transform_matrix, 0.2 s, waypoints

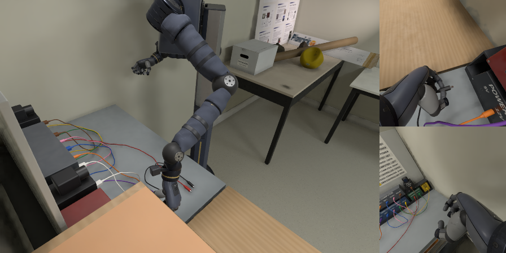R 280 -122 223, 3 85 -53, 100 -4 0, 15, tips 17 25 106, 18 68 107, 6 44 74, -10 40 66, -21 39 59. L 28 661 80, 59 16 -79, 71 -56 42, 1, tips 17 -34 107, 19 -56 108, 7 -44 65, -10 -42 58, -22 -41 53. Base. Camera -91 1106 786, 4 -81 -59, -99 -9 6
right matrix: 0.019 0.999 0.031 0.280 0.533 -0.037 0.845 -0.122 0.846 0.000 -0.533 0.223; gripper: 0.015; thumb: 0.017 0.025 0.106; index: 0.018 0.068 0.107; middle: 0.006 0.044 0.074; ring: -0.010 0.040 0.066; little: -0.021 0.039 0.059
left matrix: 0.377 0.712 0.592 0.028 0.814 -0.560 0.155 0.661 0.442 0.423 -0.791 0.080; gripper: 0.001; thumb: 0.017 -0.034 0.107; index: 0.019 -0.056 0.108; middle: 0.007 -0.044 0.065; ring: -0.010 -0.042 0.058; little: -0.022 -0.041 0.053
base: 0.000 0.000 0.000

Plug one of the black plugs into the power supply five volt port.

right matrix: 0.020 0.999 0.031 0.281 0.533 -0.037 0.845 -0.122 0.846 0.000 -0.533 0.223; thumb: 0.018 0.025 0.107; middle: 0.006 0.043 0.073; little: -0.022 0.039 0.059
left matrix: 0.350 0.708 0.613 0.045 0.843 -0.524 0.123 0.682 0.409 0.474 -0.780 0.067; gripper: 0.000; thumb: 0.018 -0.039 0.104; index: 0.020 -0.051 0.105; middle: 0.007 -0.045 0.063; ring: -0.010 -0.043 0.057; little: -0.021 -0.041 0.052
